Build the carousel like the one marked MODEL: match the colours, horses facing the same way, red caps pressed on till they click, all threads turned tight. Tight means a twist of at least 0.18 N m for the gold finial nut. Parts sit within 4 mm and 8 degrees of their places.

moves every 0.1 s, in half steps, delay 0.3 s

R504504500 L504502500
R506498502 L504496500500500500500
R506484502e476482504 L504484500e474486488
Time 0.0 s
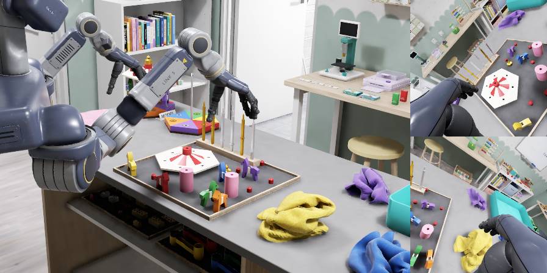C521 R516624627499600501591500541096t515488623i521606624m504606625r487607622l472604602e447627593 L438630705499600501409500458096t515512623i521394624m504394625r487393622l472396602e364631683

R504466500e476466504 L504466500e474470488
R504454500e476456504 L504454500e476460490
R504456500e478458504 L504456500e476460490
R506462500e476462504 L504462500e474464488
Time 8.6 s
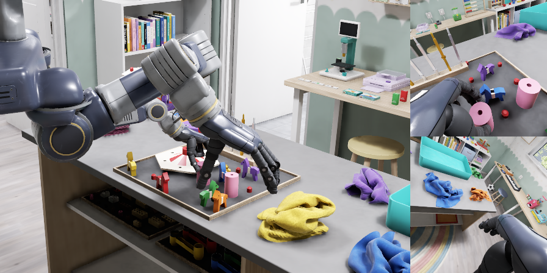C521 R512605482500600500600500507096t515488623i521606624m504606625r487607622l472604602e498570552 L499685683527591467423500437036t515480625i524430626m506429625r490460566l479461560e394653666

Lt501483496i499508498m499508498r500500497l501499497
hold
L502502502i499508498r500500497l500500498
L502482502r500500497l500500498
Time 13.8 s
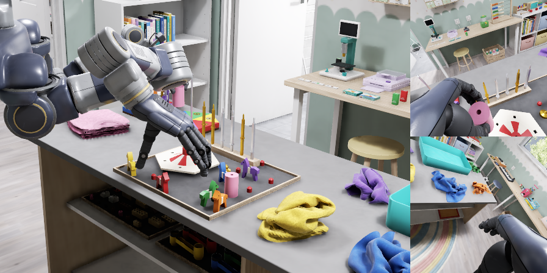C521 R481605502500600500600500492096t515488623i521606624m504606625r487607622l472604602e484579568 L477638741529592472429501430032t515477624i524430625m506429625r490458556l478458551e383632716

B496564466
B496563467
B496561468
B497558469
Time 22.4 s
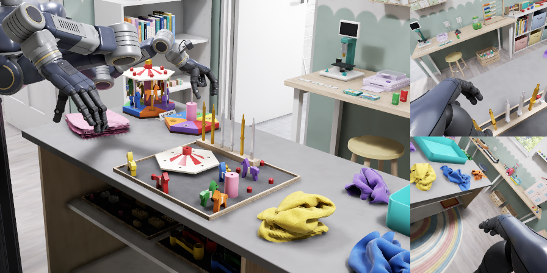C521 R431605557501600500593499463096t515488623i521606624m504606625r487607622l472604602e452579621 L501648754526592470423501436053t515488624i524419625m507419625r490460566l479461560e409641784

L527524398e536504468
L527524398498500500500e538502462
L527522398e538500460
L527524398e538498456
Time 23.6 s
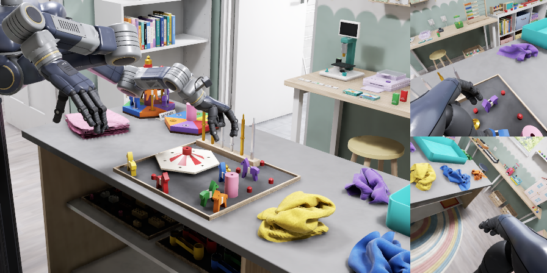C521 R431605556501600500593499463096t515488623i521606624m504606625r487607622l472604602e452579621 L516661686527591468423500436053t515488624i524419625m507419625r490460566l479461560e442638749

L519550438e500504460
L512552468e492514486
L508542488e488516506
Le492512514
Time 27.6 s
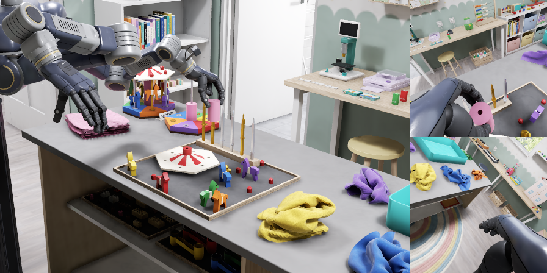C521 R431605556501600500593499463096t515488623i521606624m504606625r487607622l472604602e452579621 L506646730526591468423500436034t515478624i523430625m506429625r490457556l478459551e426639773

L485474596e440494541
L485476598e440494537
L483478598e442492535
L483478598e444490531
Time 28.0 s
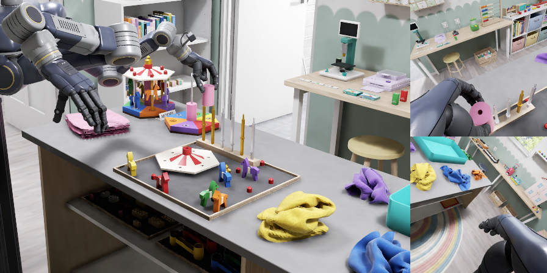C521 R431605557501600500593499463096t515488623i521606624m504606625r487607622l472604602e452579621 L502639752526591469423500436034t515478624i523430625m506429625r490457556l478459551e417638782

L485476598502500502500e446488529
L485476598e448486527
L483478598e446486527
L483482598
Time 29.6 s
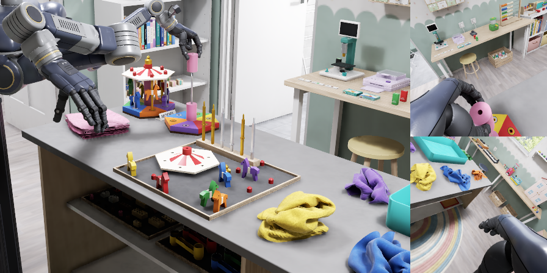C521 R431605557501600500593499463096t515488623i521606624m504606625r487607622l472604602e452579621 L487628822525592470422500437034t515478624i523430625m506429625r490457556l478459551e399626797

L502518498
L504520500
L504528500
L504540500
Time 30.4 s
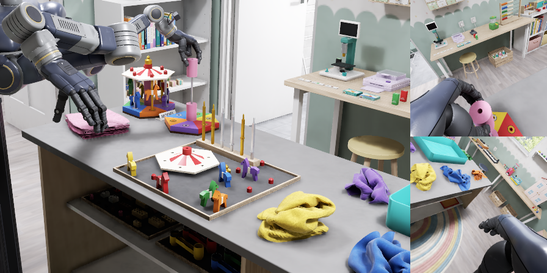C521 R431605557501600500593499463096t515488623i521606624m504606625r487607622l472604602e452579621 L487636821525592470423500437033t514478624i524430625m506429624r490457556l478459551e397630795

L504568498t503488498i500506499m500505499
L504562498
L504550500i499507498
L504536500t503485497i499508498m500507498e468518492
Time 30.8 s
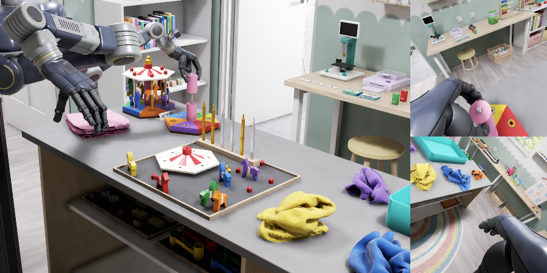C521 R431605557501600500593499463096t515488623i521606624m504606625r487607622l472604602e452579621 L487653821525592470422500437033t513478624i524430626m506429625r490457556l478459551e394638791

L504520500t503488498i499507499m500505499
L504508498
hold
Li498507498
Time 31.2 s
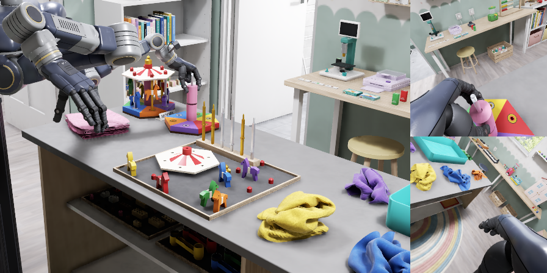C521 R431605557501600500593499463096t515488623i521606624m504606625r487607622l472604602e452579621 L487662821524592470423500437033t514478624i524430625m506430625r490457556l478459551e393643788

hold
L504506500i498508498
L502508502t503486497i499509498m500506498
L502508502t502487497i499508498
Lt502488498m501505499
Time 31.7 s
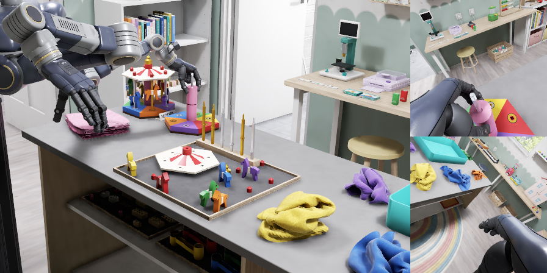C521 R431605557501600500593499463096t515488623i521606624m504606625r487607622l472604602e452579621 L487663821525592470423500437034t515478624i524430626m505429625r490457556l478459551e393643787

Lm501504499
Li499507499
hold
hold
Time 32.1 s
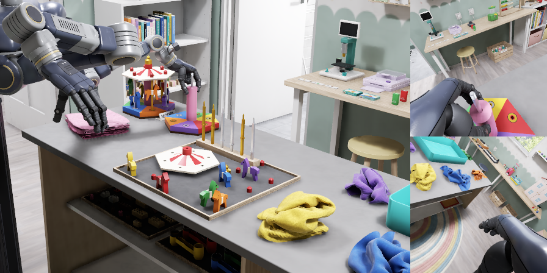C521 R431605557501600500593499463096t515488623i521606624m504606625r487607622l472604602e452579621 L487663821525592470422500437033t515478624i524430625m505430625r490457556l478459551e393644787

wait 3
Lt500494499i499504499m500502499
Lt500499500i500501500m500501500
Lt500502500i500498500m500498500
Lt500503500i500497500m500497500
Lt500503500i500496500m500496500
hold
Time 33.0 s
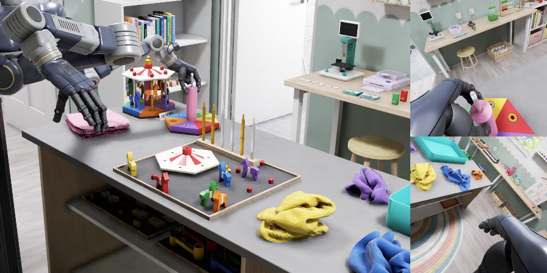C521 R431605557501600500593499463096t515488623i521606624m504606625r487607622l472604602e452579621 L486663822525592470423500437035t515479625i524429626m506429625r490457556l478459551e393644787

L504500502t500503500i500496500m500497500r500502504l500501503
L502486502t500506500i500493500m500494501
L502472500r500502507l501502506
L504462500m500495500
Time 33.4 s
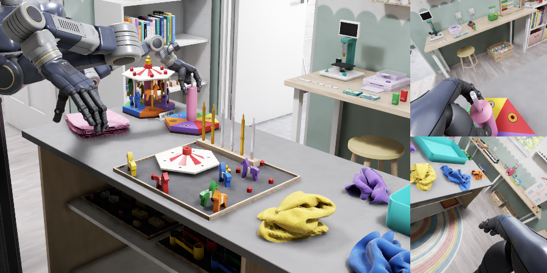C521 R431605557501600500593499463096t515488623i521606624m504606625r487607622l472604602e452579621 L487664821525592470423500437042t515482625i524426626m506425625r490457556l478459551e393644787

L504458500l500500503
L504462500r500500502l500500502
L504470500r500500502l500500502
L504484500
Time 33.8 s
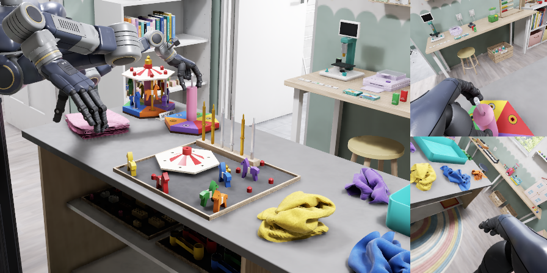C521 R431605557501600500593499463096t515488623i521606624m504606625r487607622l472604602e452579621 L486658822525592470423500437053t515487625i524419626m506420626r490459562l479461556e393641789

Lr500500502
hold
hold
L504504500i499499500m500501500
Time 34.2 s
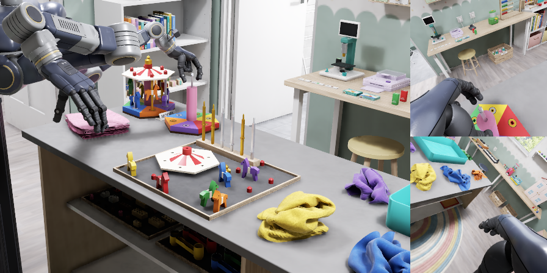C521 R431605557501600500593499463096t515488623i521606624m504606625r487607622l472604602e452579621 L486651822525592470423500437054t515488625i524419626m506418625r490459565l478461559e394638791

Lt500505501i498493501m499510497
Lt500514500i495484500m499529480
Lt500521499i494479498m499535461
Lt500519498i493483497m500525456
Li498490498m501510470
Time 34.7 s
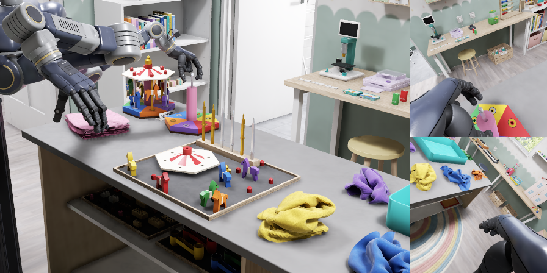C521 R431605557501600500593499463096t515488623i521606624m504606625r487607622l472604602e452579621 L486651822525592470423500437056t515491625i523415626m506424623r490459566l478461559e394639791

Li497497499m501503489
Li499500500m501501495
hold
L508496492t500488501i500508501
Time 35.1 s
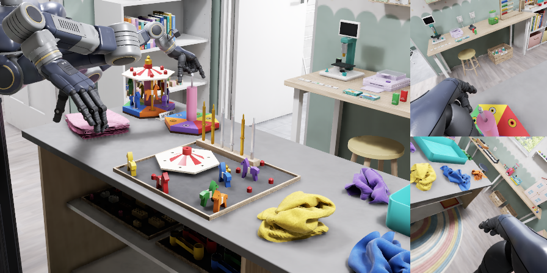C521 R431605557501600500593499463096t515488623i521606624m504606625r487607622l472604602e452579621 L486651822525592470423500437071t515511623i517394624m506456577r490459566l478461559e394639791

L512482476502498502500t500484500i500511501e476496506
L521474454506498506500t500485499i500512501
L529476434508498508500t500490493i500513491
L537484418510498508500t501489486i500514486
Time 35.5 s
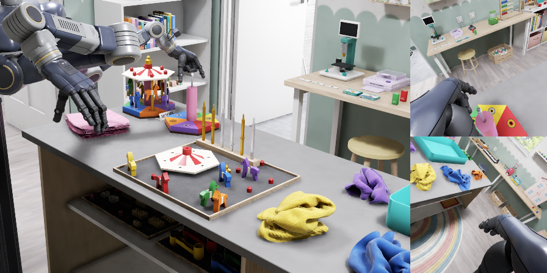C521 R431605557501600500593499463096t515488623i521606624m504606625r487607622l472604602e452579621 L487650820525592470423500437063t515506624i515399625m507457574r490459566l478461559e395638791

L541494410510498508500t501490485i501513484
L541500406510496510500t501489489i501510490e516496498
L541504404510496510500t501488494i501510495e522492498
L541504404510498510500i501510499e530490494
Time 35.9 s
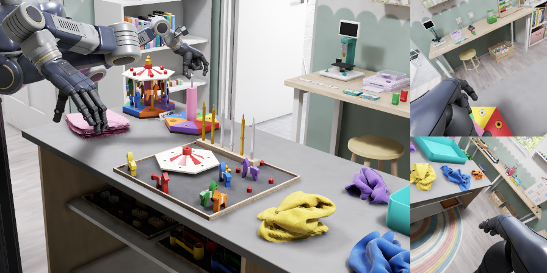C521 R431605557501600500593499463096t515488623i521606624m504606625r487607622l472604602e452579621 L493645805520595477424500435036t516488615i516418615m507457574r490459566l478461559e399636791

L543504404510498510500t500492499i500503499e538486492
L543504404510496510500t499500499i500501499m500500499r500500499e546482487
L543504404510496510500t500504500i501503500m499500500r500501500e550482481
L543504404512498510500t501498500e554478475
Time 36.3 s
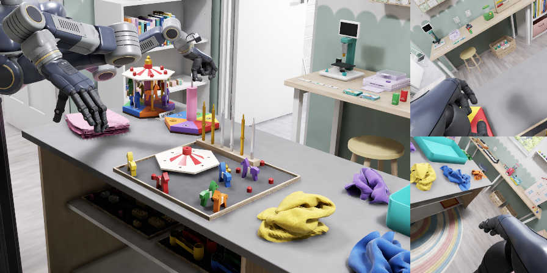C521 R431605557501600500593499463096t515488623i521606624m504606625r487607622l472604602e452579621 L501645784513598485426500433017t517476606i517431608m507457574r490459566l478461559e410634789

L543504404512498510500t501498501i501504501m500500501e556476469
L539514410510496510500t500496500i500503500l500500501e548480467
L535530422508498508500t500497500
L527540446504498506500t500500499i500502499r500499500
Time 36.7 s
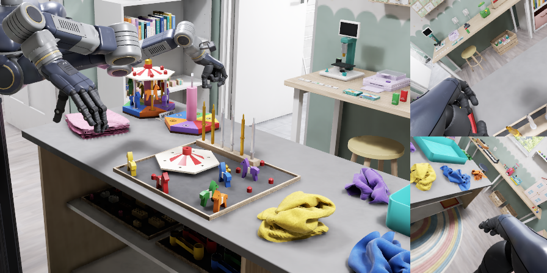C521 R431605557501600500593499463096t515488623i521606624m504606625r487607622l472604602e452579621 L509645763506600494427500431016t517476606i518433608m506457574r490460566l478461559e426628782

L516546472t500496498i500505498m500500498r500499498l501500498
L510536490500500500500t500501500i500501500m499500500r500499500l501500500
L506518498t500497499i500503499m500500499r500500499l501500499
Lt500500501i499497501m500500501r500500501l500500501
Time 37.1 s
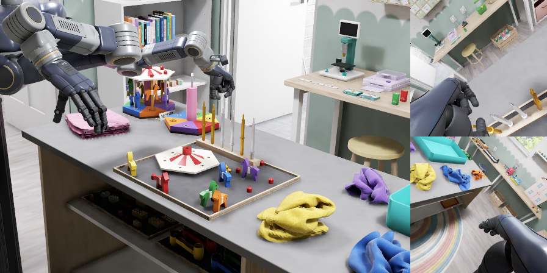C521 R431606556501600500593499463096t515488623i521606624m504606625r487607622l472604602e452579621 L515652748500600499429500430011t517473606i518436607m506457574r490460566l478461560e437626771

hold
hold
hold
L506518498502502502500
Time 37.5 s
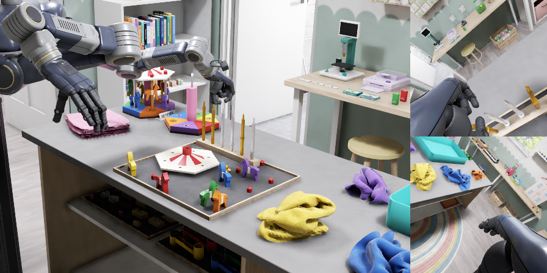C521 R431605557501600500593499463096t515488623i521606624m504606625r487607622l472604602e452579621 L515655748500600499429500430009t517470606i518437607m506457574r490460565l479461559e437628770

L508532498
L508542498
L506544498t500496500i500504500e476520518
L506538498t500495500i500505500e476516520
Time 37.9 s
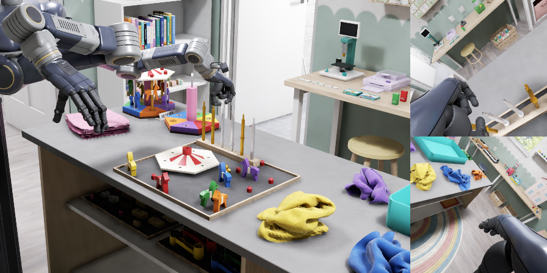C521 R431605556501600500593499463096t515488623i521606624m504606625r487607622l472604602e452579621 L515657748500600500428500430010t517471606i517435608m506457574r490459566l479461560e437628770

L506530498
Li500505500
L506506500i500505500
L506504500t500499500i500505500
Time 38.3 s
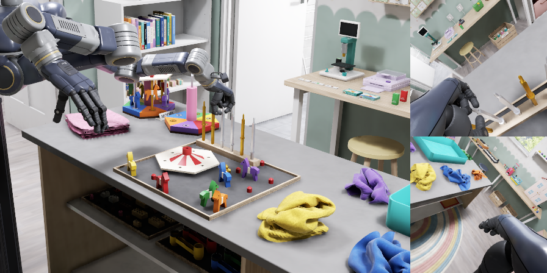C521 R431605556501600500593499463096t515488623i521606624m504606625r487607622l472604602e452579621 L515665747500600500428500430005t517467606i518439608m506457574r490459566l479461560e436631769

Lt501498500i501505500
Lt501497500i501505500
Lt500501499i500501499
Lt500498498i500502497m500500498r500500499l500500499
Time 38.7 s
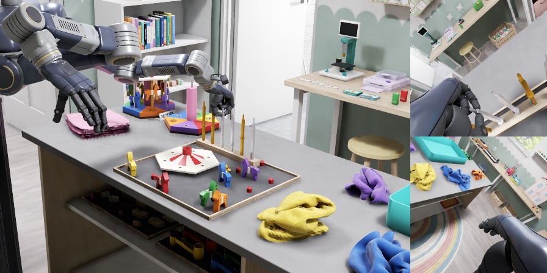C521 R431605556501600500593499463096t515488623i521606624m504606625r487607622l472604602e452579621 L515666747500600500428500430000t517465606i518444608m506457574r490459566l479461560e435632769

Lt500497498i500503497m500500497r500500497l500500497
Lm500500497
L506494500m500500497r500500497
L506472502t500497499m500500497r500500497l501499498
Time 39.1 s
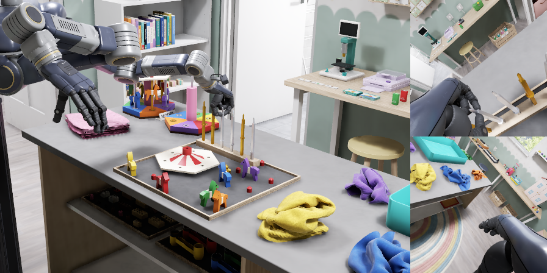C521 R431605556501600500593499463096t515488623i521606624m504606625r487607622l472604602e452579621 L515666747500600500428500430000t518465606i519445607m506457573r490459565l479461559e435632769

L504446504500502500500m500500497l501499498
L504424506m500500497r500500497l501499498
L504408512500502500500i501504499m500500497r500500497l500500498e500454532
L502400520500504502500e500446534
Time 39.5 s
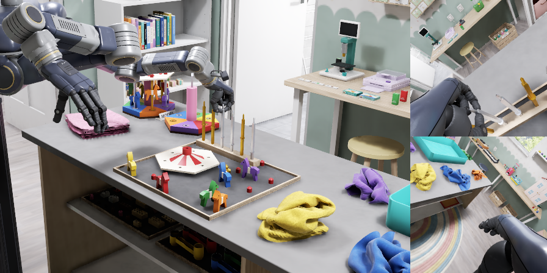C521 R431605556501600500593499463096t515488623i521606624m504606625r487607622l472604602e452579621 L515661748500600500428500430000t518465606i519445607m506456569r490460562l479460556e436631769

L502396524500504502500t501497499m500499498r499499498l500500498e498446532
L504396526500506500500e496444530
L502400530500506500500e490442534
L500408544502508500500
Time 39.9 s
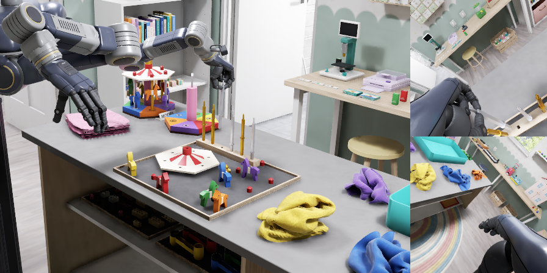C521 R431605556501600500593499463096t515488623i521606624m504606625r487607622l472604602e452579621 L515639751500600501426500432000t517465606i519446608m507456566r491460559l479460554e439621772

L499426562502512498500
L497456586502516498500
L493480602502520498500
L493488608500520498500e427502565
